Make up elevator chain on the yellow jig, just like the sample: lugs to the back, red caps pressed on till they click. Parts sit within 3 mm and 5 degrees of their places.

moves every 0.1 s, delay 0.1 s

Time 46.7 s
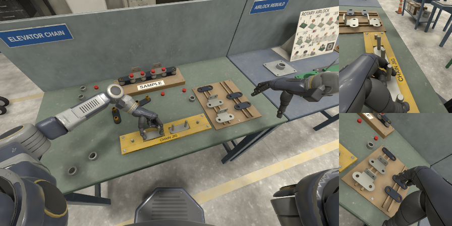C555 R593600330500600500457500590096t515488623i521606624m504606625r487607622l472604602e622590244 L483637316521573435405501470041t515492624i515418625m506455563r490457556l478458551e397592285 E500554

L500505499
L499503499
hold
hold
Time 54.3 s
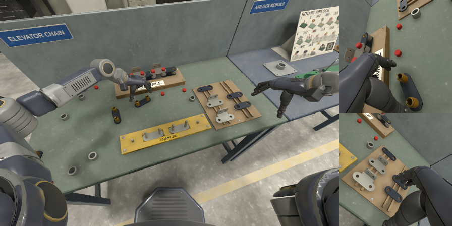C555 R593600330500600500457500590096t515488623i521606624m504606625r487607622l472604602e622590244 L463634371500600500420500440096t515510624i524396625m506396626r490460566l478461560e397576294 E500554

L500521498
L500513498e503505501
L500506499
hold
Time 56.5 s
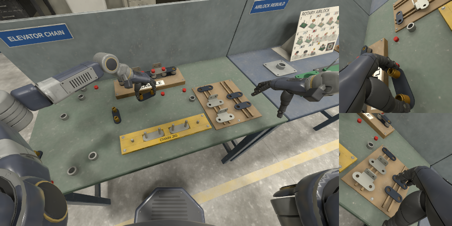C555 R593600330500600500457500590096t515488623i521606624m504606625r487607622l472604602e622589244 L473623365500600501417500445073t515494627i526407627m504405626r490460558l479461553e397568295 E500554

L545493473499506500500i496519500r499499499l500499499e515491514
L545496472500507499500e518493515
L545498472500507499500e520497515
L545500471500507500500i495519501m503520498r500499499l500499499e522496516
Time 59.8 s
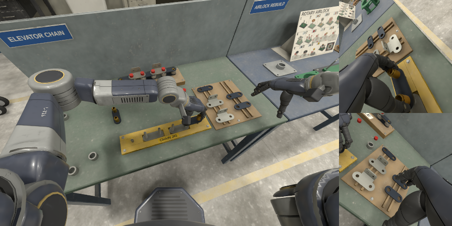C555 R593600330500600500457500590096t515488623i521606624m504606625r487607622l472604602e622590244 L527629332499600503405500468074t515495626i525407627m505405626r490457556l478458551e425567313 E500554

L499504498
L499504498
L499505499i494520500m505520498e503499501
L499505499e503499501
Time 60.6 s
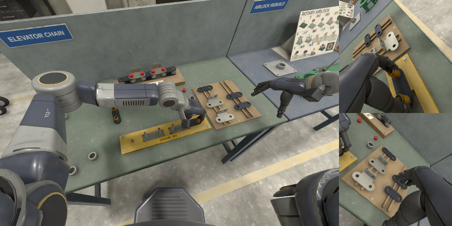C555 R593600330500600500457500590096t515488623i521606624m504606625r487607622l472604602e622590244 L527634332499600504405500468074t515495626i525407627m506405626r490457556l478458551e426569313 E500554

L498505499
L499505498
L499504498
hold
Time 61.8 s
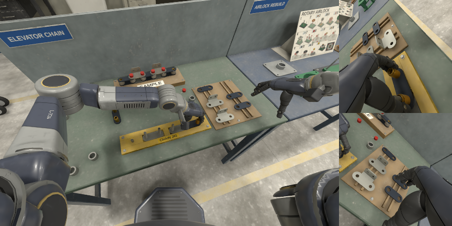C555 R593600330500600500457500590096t515488623i521606624m504606625r487607622l472604602e622590244 L527637332499600504405500468078t515497626i526405626m504403626r490457556l478458551e426570313 E500554

Li499497500m501497500
Lt500501500i499499500m501497500
Li500499500
hold
Lm500501500
Lt500504499i499499500m500498500r500502503l500501503
Lt500507498i499498499r500503504
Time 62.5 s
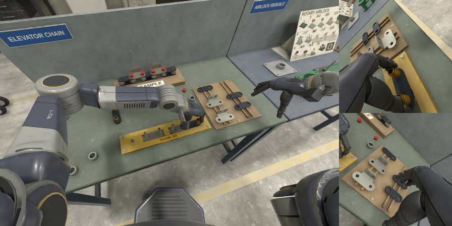C555 R593600330500600500457500590096t515488623i521606624m504606625r487607622l472604602e622590244 L527637332499600504405500468085t515499626i525401626m506399626r490457556l478458551e426570313 E500554

Lt500508498i499497499m500497499r500502506l501502506
Lt500506498l500501503
L499496499i500496499
L499489499t500502500r500500502l500500502
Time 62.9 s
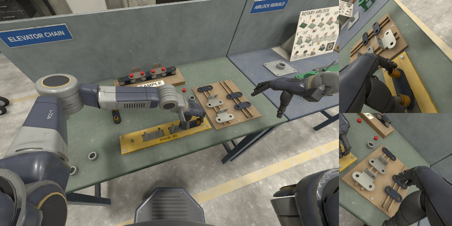C555 R593600330500600500457500590096t515488623i521606624m504606625r487607622l472604602e622590244 L527637332499600503405500468094t515507624i524400626m506396625r490460562l478460556e426570313 E500554

L499478499r500500502
L499467499t500501500r500500502e497483501
L499457499r500500502l501500501e497477501
L499450498l501500501e498473501
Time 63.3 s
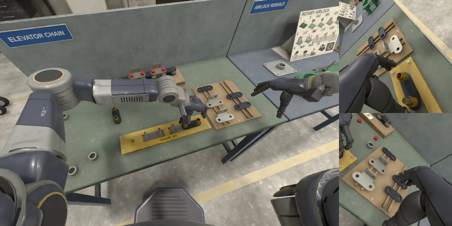C555 R593600330500600500457500590096t515488623i521606624m504606625r487607622l472604602e622590244 L527626332499600504405500468096t515509624i524396625m506396625r490460564l478460558e425566313 E500554

L499450498e500473500
L499454499r500500501l500501501e500476499
L499463499
L499474499
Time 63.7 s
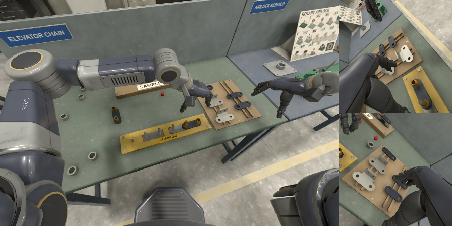C555 R593599330500600500457500590096t515488623i521606624m504606625r487607622l472604602e622589244 L527604332499600504405501468096t515509624i524396625m506396625r490460566l479461559e424553313 E500554

L500484499
hold
L499499499
hold
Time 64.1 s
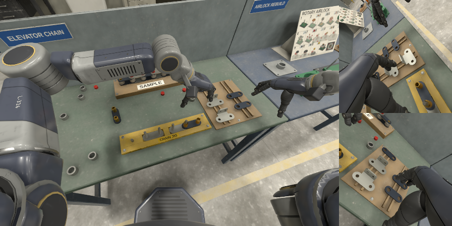C555 R593599330500600500457500590096t515488623i521606624m504606625r487607622l472604602e622589245 L527599332499600504405500468096t515509624i524396625m506396625r490460566l479461559e425550313 E500554

hold
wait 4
B497498504
B488492515
B476483530
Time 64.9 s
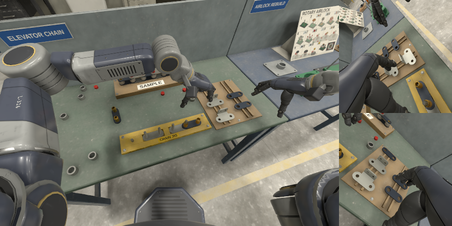C555 R593599330500600500457500590096t515488623i521606624m504606625r487607622l472604602e622589244 L527599332499600503405500468096t515509624i524396625m506396625r490460566l479461559e425550312 E500554

B465475544
B458469554
L501499496 B455466558
B456467557
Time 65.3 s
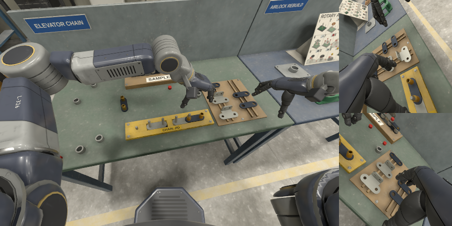C555 R593599329500600500457500590096t515488623i521606624m504606625r487607622l472604602e623589243 L527599331499600504405500468096t515509624i524396625m506396625r490460566l479461559e425550312 E500554

B461471551
B469477541
B479485527
B491494511
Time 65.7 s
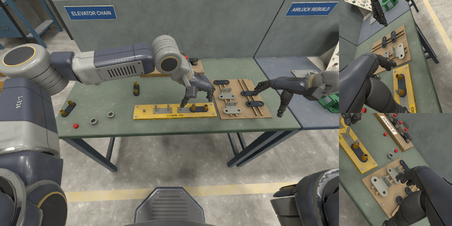C555 R593599331500600500457500590096t515488623i521606624m504606625r487607622l472604602e622589246 L527599332499600504405500468096t515509624i524396625m506396625r490460566l479461559e424551314 E500554

hold
hold
hold
hold
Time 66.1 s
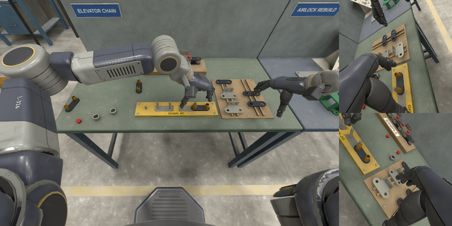C555 R593599330500600500457500590096t515488623i521606624m504606625r487607622l472604602e623589244 L527599332499600503405500468096t515509624i524396625m506396625r490460566l479461559e425551312 E500554

hold
hold
hold
hold
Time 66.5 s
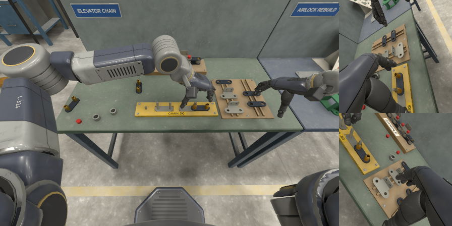C555 R593599330500600500457500590096t515488623i521606624m504606625r487607622l472604602e622589245 L527599332499600504405500468096t515509624i524396625m506396625r490460566l479461559e424551313 E500554

hold
L493499500500499500500
L485499501500497500500
L474499504500495500500
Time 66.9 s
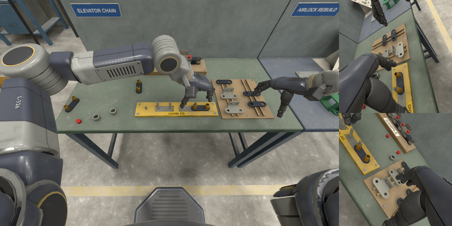C555 R593599330500600500457500590096t515488623i521606624m504606625r487607622l472604602e622589244 L526599332499600503406500467096t515509624i524396625m506396625r490460566l479461559e424551312 E500554

L464500506500494500500e470500487
L455500508500493500500e464501482
L450500509500491500500e462503478
L449500509499491500500e462504475
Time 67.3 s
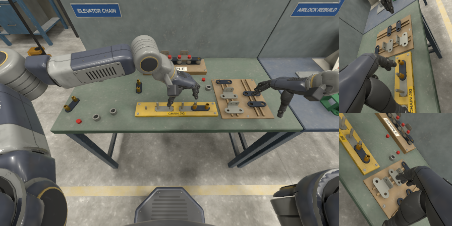C555 R593599330500600500457500590096t515488623i521606624m504606625r487607622l472604602e622589244 L508599335499600503410500457096t515509624i524396625m506396625r490460566l479461559e407551304 E500554

L449499510499491500500e465503473
L449499510500491500500e467504471
L449500510500491500500e470504470
L449500509499491500500e475504471
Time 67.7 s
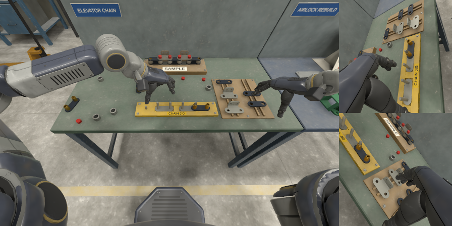C555 R593599330500600500457500590096t515488623i521606624m504606625r487607622l472604602e622589245 L489599340499600503416501446096t515509624i524396625m506396625r490460566l479461559e395552294 E500554

L449500509499491500500e478504471
L449500510500491500500
L449500510500491500500
L449500510500491500500e485505473
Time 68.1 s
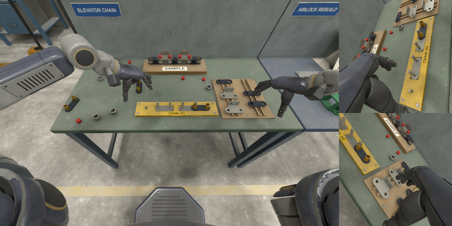C555 R593599330500600500457500590096t515488623i521606624m504606625r487607622l472604602e623589245 L467599344499600502424501435096t515509624i524396625m506396625r490460566l479461559e384554281 E500554

L449500510500490500500e488502475
L449500510500490500500e490503477
L450500509499491500500
L449499510499491500500
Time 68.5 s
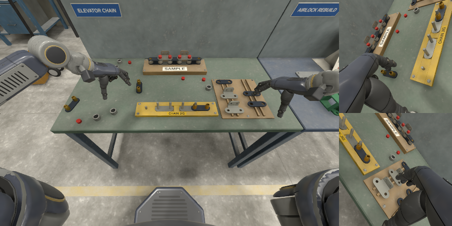C555 R593599330500600500457500590096t515488623i521606624m504606625r487607622l472604602e623589245 L444600349499600502434501425096t515509624i524396625m506396625r490460566l479461559e379557269 E500554

L449500510500491500500e495504486
L449500510500491501500e496501488
L450500509500491501500e497500491
L450499509500491500500t500501500e498501493
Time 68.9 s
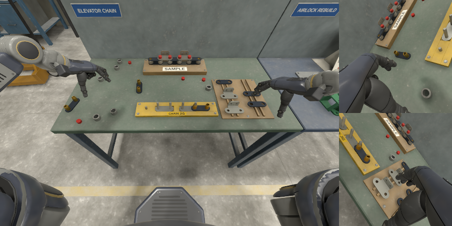C555 R593599330500600500457500590096t515488623i521606624m504606625r487607622l472604602e623589245 L422600354499600501445500416096t515509624i524396625m506396625r490460566l479461559e376559262 E500554

L449499510500490500500
L449500510500490500500
L450501510500491500500e501503504
L451503510500491500500e501500504
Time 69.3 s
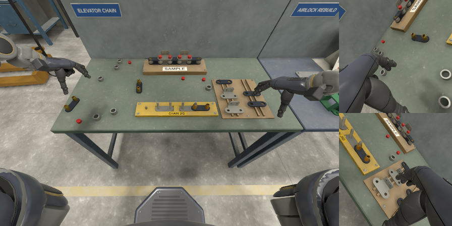C555 R593599330500600500457500590096t515488623i521606624m504606625r487607622l472604602e623589245 L399600358500600500458500409096t515510624i524396625m506396625r490460566l479461559e376561260 E500554

L452508509500491500500e502502507
L455515508500492500500e503509509
L461522507500493501500e503509511
L469532505500494501500e504516507
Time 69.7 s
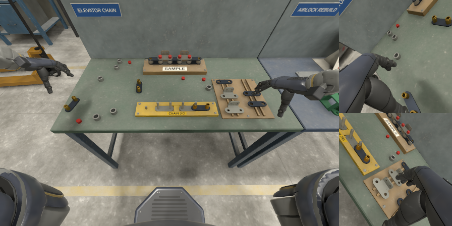C555 R593599330500600500457500590096t515488623i521606624m504606625r487607622l472604602e623589245 L378604363501600500470500405096t515510624i524396625m506396625r490460566l479461559e377562263 E500554

L477536504501495501500e504520507
L486538503e504518507
L492536501
L497527500500499500500
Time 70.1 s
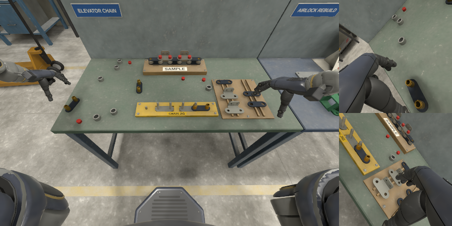C555 R593599330500600500457500590096t515488623i521606624m504606625r487607622l472604602e623589245 L368619365500600500477500403096t515510624i524396625m506396625r490460566l479461559e378570266 E500554

L500517499
L500508499
hold
hold
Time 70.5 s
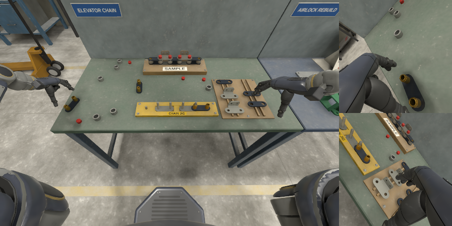C555 R593599330500600500457500590096t515488623i521606624m504606625r487607622l472604602e623589245 L367628365500600500477500403096t515510624i524396625m506396625r490460566l479461559e380574266 E500554

hold
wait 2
L502498499
hold
hold
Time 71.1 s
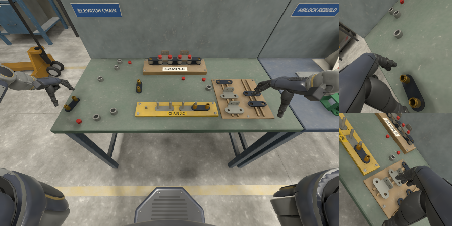C555 R593599330500600500457500590096t515488623i521606624m504606625r487607622l472604602e623589245 L367628365500600500477500403096t515510624i524396625m506396625r490460566l479461559e379574266 E500554

hold
L500506499
L501514499
L501521499501500500500
L500524499
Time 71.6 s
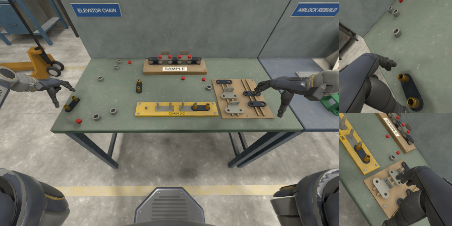C555 R593599330500600500457500590096t515488623i521606624m504606625r487607622l472604602e623589245 L367632365500600500477500403096t515510624i524396625m506396625r490460566l479461559e380578267 E500554

L500521499e504509503
L501514499e502503503
L501506499e501501502
Le501502502
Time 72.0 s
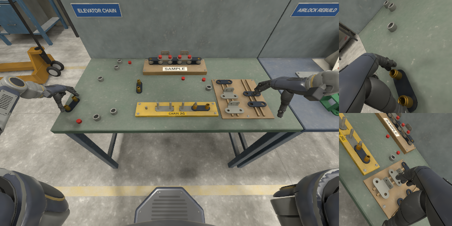C555 R593599330500600500457500590096t515488623i521606624m504606625r487607622l472604602e623589245 L367640365500600500477500403096t515510624i524396625m506396625r490460566l479461559e381580267 E500554

hold
hold
Lt500495501i500504500m501505500
Lt500488501i500511500m501513500
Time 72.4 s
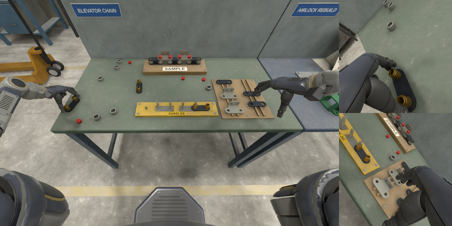C555 R593599330500600500457500590096t515488623i521606624m504606625r487607622l472604602e623589245 L367640365500600500477500403096t515510624i524396625m506396625r490460566l479461559e381581267 E500554

Lt500488501i500511500m500512500
Lt501490502i500503501m500503501r500500499
Lt501475503i499507502m500508500r500500497l501499498
Lt501460499i498517502m500517499
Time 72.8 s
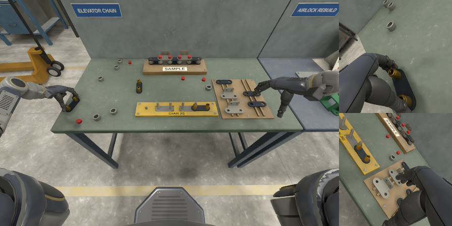C555 R593599330500600500457500590096t515488623i521606624m504606625r487607622l472604602e623589245 L367640365500600500477500403079t515498627i524404626m506404626r490460565l479461559e381581267 E500554

Lt501461496i498522502m500521498r500500497l501499497
L500493499t501463495i497523500m500523497r500500497
L501485499500501500500m501523497r500500497l500500498
L504474499t502463495r500500497l500500498
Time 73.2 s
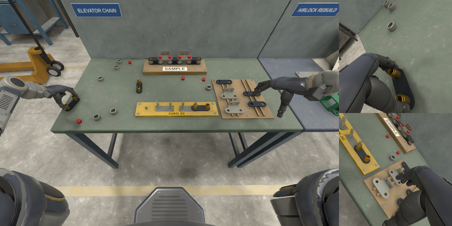C555 R593599330500600500457500590096t515488623i521606624m504606625r487607622l472604602e623589245 L367639365500600500477501403074t514496626i525408627m504407625r490460562l479460556e381580267 E500554

L509466498500502500500i497519500m502520498r500500497l500500498
L516463498500504500500e494480497
L524466498500507500500t502461495i496518500r500499497l500499498
L534472497500509500500
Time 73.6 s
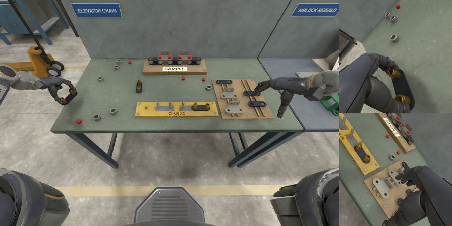C555 R593599330500600500457500590096t515488623i521606624m504606625r487607622l472604602e623589245 L372625365500600501472501404073t514496626i526409627m504407626r490460559l479460554e379574265 E500554

L542478497500511500500
L548485496500513500500r499499499l500499498e500496503
L552492496500514500500e501497505
L553496496500514500500e502499507
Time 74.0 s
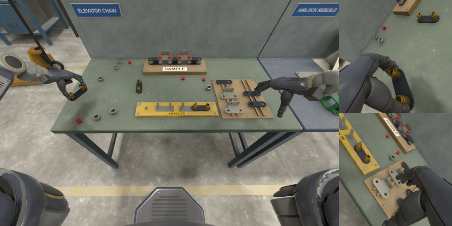C555 R593599330500600500457500590096t515488623i521606624m504606625r487607622l472604602e623589245 L391617364500600500456500410073t514496626i526409627m504407626r490458557l478459551e378571264 E500554

L553498496500514499500t503462495i495519500m503521497r500498499e503501509
L553499496500514499500e505502513
L554499496500514500500e506501515
L554498496500514500500e508501519
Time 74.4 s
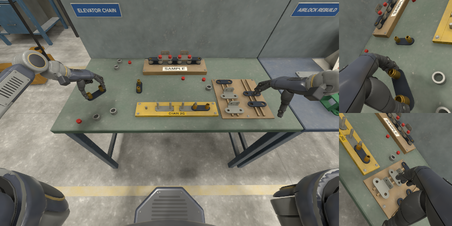C555 R593599330500600500457500590096t515488623i521606624m504606625r487607622l472604602e623589245 L418617363500600500436500423073t514496626i525409627m505407626r490457556l478458551e380571269 E500554

L553499496500515499500e509502520
L553499496500515499500e511502522
L553499496500514500500e513501524
L553498496500514500500e515500526
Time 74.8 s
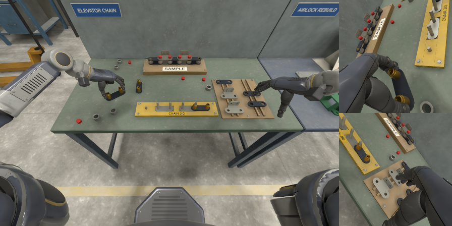C555 R593599330500600500457500590096t515488623i521606624m504606625r487607622l472604602e623589244 L438617361500600500422500438073t514496626i526409627m505407626r490457556l478458551e383571276 E500554

L553499496500514499500e518500528
L553498496500514499500e520500528
L553498496500514500500e523499529
L553499496501514500500e526501529
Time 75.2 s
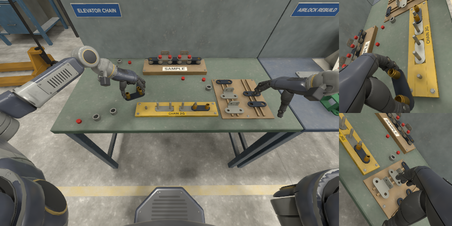C555 R593599330500600500457500590096t515488623i521606624m504606625r487607622l472604602e623589244 L462617360500600500410500456073t514496626i526409627m505407626r490457556l478458551e390571287 E500554

L553499496501514499500e528501528
L552499496500514499500e532501528
L552499496500514500500e535500527
L552501495500514500500i494519500m504521498e537500525
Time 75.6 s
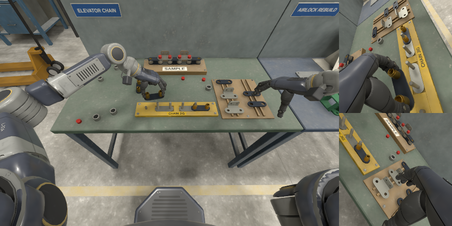C555 R593599330500600500457500590096t515488623i521606624m504606625r487607622l472604602e623589244 L485617359500600500403500476073t514496626i525409627m505407626r490457556l478458551e402571300 E500554

L549503496501513500500e538502522
L542505497501511499500e534502517
L533507497500509499500
L520509497500506500500
